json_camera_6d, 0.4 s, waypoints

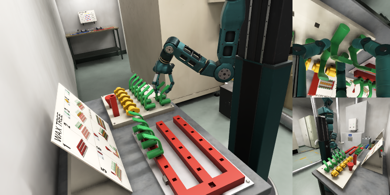R 75 -40 1025, -8 95 30, 35 30 -89, 48, tips 0 -32 153, 28 16 152, -28 16 152. Base. Camera 1369, -13 -89 -44
{"arm": {"position": [0.075, -0.040, 1.025], "rotation": [0.933, -0.036, 0.357, 0.351, 0.303, -0.886], "gripper": 0.048, "thumb": [0.000, -0.032, 0.153], "index": [0.028, 0.016, 0.152], "middle": [-0.028, 0.016, 0.152]}, "base": [0.000, 0.000, 0.000]}

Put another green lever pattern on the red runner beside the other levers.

{"arm": {"position": [0.079, -0.005, 1.045], "rotation": [0.936, -0.151, 0.318, 0.351, 0.341, -0.872], "gripper": 0.048, "thumb": [0.000, -0.033, 0.152], "index": [0.028, 0.016, 0.152], "middle": [-0.027, 0.016, 0.152]}, "base": [0.000, 0.000, 0.000]}
